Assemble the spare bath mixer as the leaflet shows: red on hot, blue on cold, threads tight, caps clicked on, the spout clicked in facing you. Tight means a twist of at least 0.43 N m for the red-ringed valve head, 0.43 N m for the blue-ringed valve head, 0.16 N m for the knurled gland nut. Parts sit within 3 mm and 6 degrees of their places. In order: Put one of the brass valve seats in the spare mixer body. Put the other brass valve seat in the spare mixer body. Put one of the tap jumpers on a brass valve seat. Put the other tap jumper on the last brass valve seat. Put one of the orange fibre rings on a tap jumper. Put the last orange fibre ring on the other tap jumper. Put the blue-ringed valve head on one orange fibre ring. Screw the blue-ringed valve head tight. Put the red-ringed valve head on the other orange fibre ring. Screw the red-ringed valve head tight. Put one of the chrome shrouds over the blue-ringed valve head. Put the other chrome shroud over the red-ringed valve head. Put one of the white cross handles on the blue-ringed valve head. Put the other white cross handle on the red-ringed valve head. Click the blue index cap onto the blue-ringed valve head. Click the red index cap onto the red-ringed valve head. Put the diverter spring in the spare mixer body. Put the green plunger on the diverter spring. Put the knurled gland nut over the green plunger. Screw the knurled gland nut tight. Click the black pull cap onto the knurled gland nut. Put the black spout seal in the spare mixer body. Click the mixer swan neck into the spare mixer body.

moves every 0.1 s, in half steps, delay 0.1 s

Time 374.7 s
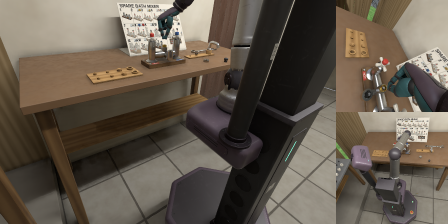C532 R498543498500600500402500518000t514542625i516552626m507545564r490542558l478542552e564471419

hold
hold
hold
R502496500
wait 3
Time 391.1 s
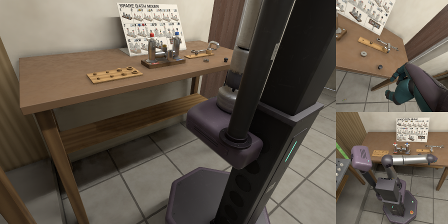C532 R604544494500600500480500598014t515526624i515568626m506544574r490540566l479539560e566468397

hold
R498494500
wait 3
B500501500
B500509500
B500523500
B500539500
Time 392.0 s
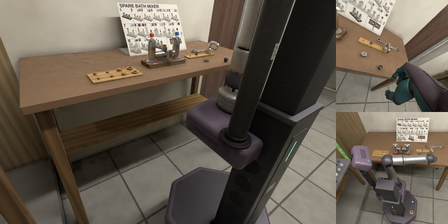C532 R603544494500600500480500598014t515526624i515568626m506544574r490540566l479539560e565468396

R493494496 B500550500
B499555501
B499553501
B500545500
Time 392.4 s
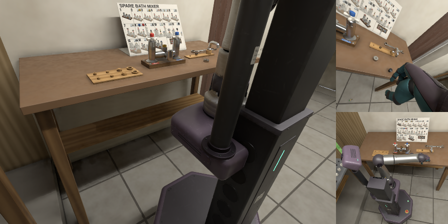C532 R586544483500600500480500598014t515526624i515568626m506544574r490540566l479539560e549468385

B500532500
B500515500
hold
hold
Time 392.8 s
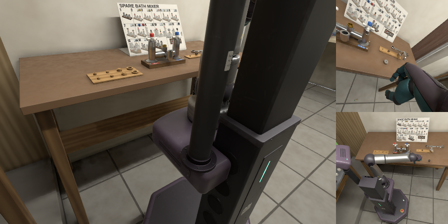C532 R574544474500600501480500598014t515526624i515568626m506544574r490540566l479539560e538468378

hold
R497496497
hold
hold
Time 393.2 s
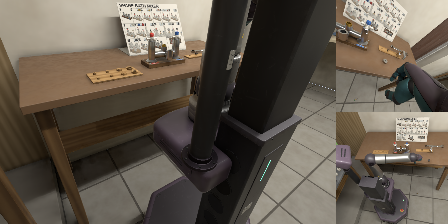C532 R575544475500600500480500598014t515526624i515568626m506544574r490540566l479539560e538468378

hold
R500498500t500499500i499501500
Rt500493501i499509501
Rt500480502i499522502
Rt500469500i500532499
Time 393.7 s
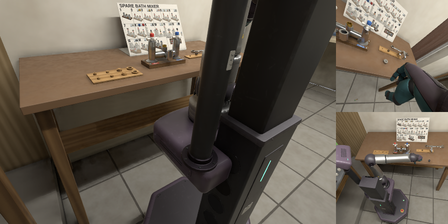C532 R575544475500600500480500598021t515522625i515573626m506544574r490540566l479539560e538468378

Rt501470498i501528497
Rt501480496
Rt500491498
hold
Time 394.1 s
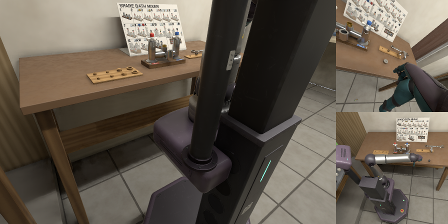C532 R575544475500600500480500598070t515489623i515604624m506544574r490540566l479539560e538468378

hold
hold
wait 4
R507508496500496500500t500508501i499493501
R516524490500492500500t500516501i499484500
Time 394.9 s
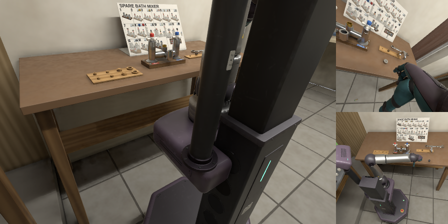C532 R575544475500600500480500598071t515488623i515605624m506544574r490540566l479539560e538468378

R537560481500482500500t500515499i500484497
R555592471500474500500t500511494i500487491
R570618465500468500500t500511487i501488483
R571630463500464500500t501511484i501489486
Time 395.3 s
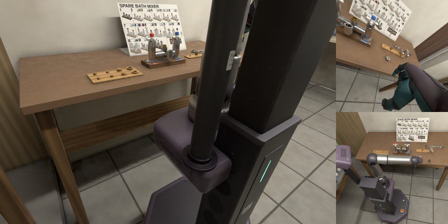C532 R579552473500600500472500596044t515505623i515586621m506544574r490540566l479539560e540468383

R570634465500462500500t501511488i501490492
R565638469500462500500t501512494i501490499
R556640475500462500500t501510498i501489500
R546640479500464500500t502510499i501495500
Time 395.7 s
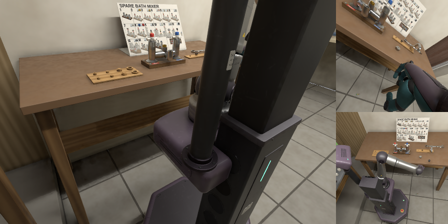C532 R590574467500600500454500589023t516519607i517572608m506544574r490540566l479539560e551472399

R536642486502466500500t500503500i500499499
R525644492502468500500t500497499i501498498m500500499r500500499l500500499
R515646501502470500500t500498500i500498500m501500500r499500500l501500500
R504648509500470500500t500502500l500500501
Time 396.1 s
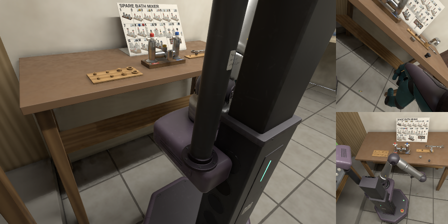C532 R597597465500600500438500578014t517526607i517567607m506544574r490540566l479539559e566481415

R495650514500472498500i500499501m500500501r500500501l500500501
R488652519500474498500t500501500
R481652523502474500500t500502499i500496499m500500499r500500499l500500499
R475652526502474500500t501502500i500499500m500501500r500500499l501500500
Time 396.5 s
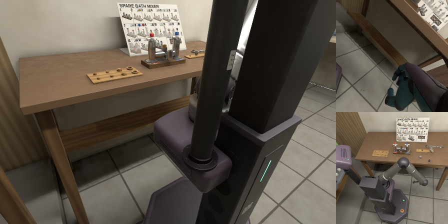C532 R597622467500600499426500567011t517527607i518565608m506543574r490540566l479539560e580496427

R470654530502474500500t500502499i500498499m500500499l500500499
R468648530502476500500t500501500i500502500m500500501l501500500e535628564
R473620525502480500500i500501500e520606553
R479584517500486500500e513578536
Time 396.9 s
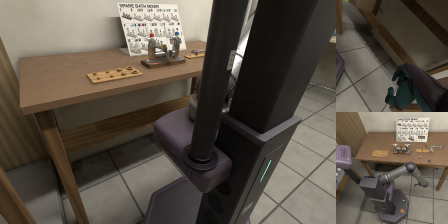C532 R593649472499600500416500555009t517529606i518564607m506543574r490540566l479539559e589519440

R488546509e506544519
R495520503
hold
hold
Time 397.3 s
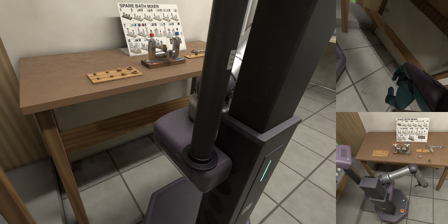C532 R591658474500600499414500551009t517530606i518564607m506543574r490540566l479539559e590525442

hold
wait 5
R502500500
R502504500e502508500
R500510498e500516500
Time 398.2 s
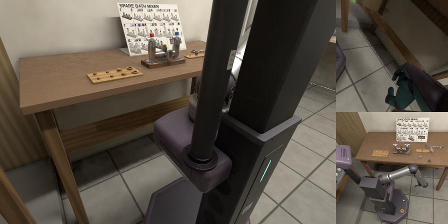C532 R591658474500600499414500551009t517530606i518564607m506543574r490540566l479539559e590525442

R500518498e500522500
R500526498e500530500
R500536500e500540500
R500546500e500550500
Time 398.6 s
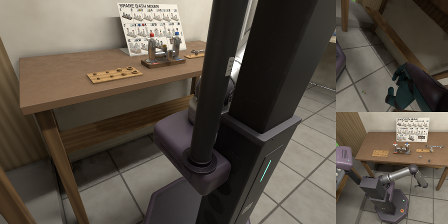C532 R591661474500600499414500551009t517530606i518564607m506543574r490540566l479539559e590528442

R500554500e500558500
R500560498e502564500
R500566498e502570501
R500568498e504570501
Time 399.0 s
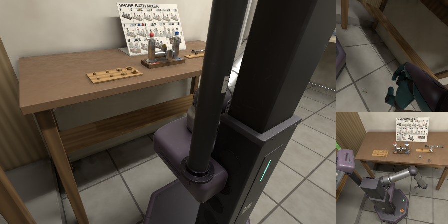C532 R591672474500600499414500551009t517530606i518564607m506543574r490540566l479539559e590539442

R498562500e502566501
R498556500e502560500
R498554500e500558500
R500554498e500558500
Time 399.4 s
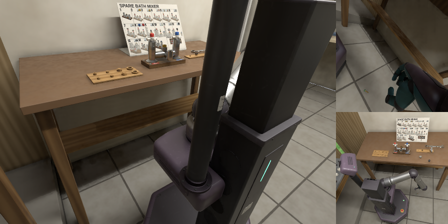C532 R591681474500600499414500551009t517530606i518564607m506543574r490540566l479539559e590547442

R500556498e500560500
R500556498e500560500
R500558500e500562500
R500558500e500562500
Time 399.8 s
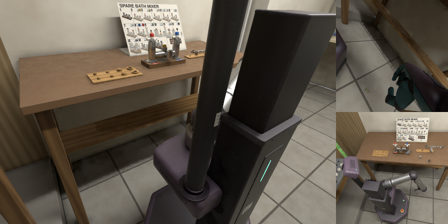C532 R591691474500600499414500551009t517530606i518564607m506543574r490540566l479539559e590558442

R500560500e500564500
R500560498e500564500
R500558498e500562500
R500558498e500562500
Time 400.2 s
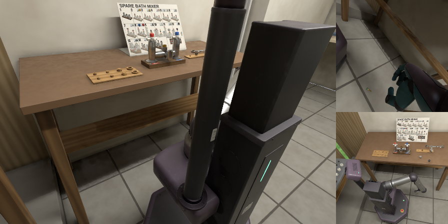C532 R591700474500600499414500551009t517530606i518564607m506543574r490540566l479539559e590566442

R500556500e500560500
R500558500e500562500
R500556500e500560500
R500558500e500562500
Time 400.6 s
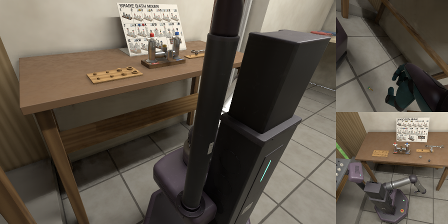C532 R591710474500600499414500551009t517530606i518564607m506543574r490540566l479539559e590576442

R500558500e500562500
R500560500e500564500
R500560498e500564500
R500560498e500564500
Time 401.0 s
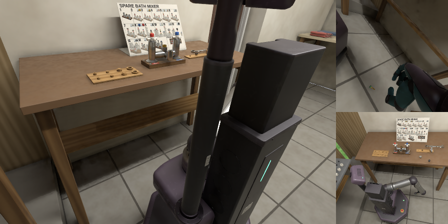C532 R591721474500600499414500551009t517530606i518564607m506543574r490540566l479539559e590588442

R500558498e500562500
R500558500e500562500
R500558500e502562500
R500554500e500558500
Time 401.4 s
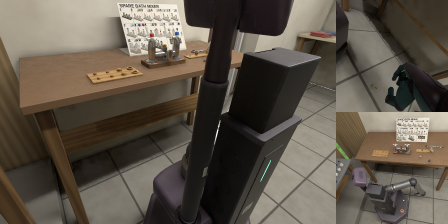C532 R591729474500600499414500551009t517530606i518564607m506543574r490540566l479539559e590595442

R500556500e500558500
R498556500e500560500
R498556500e500560500
R500556500e500560500
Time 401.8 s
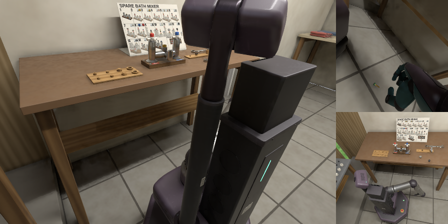C532 R591740474500600499414500551009t517530606i518564607m506543574r490540566l479539559e590607442

R500554500e500558500
R500554498e500558500
R500554498e500558500
R500552498e500556500
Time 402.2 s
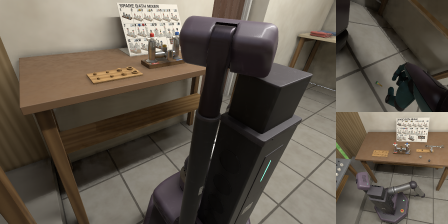C532 R591748474500600499414500551009t517530606i518564607m506543574r490540566l479539559e590614442

R500546500e498552499
R500538500e498544499
R500530500e498534499
R500520500e498526500
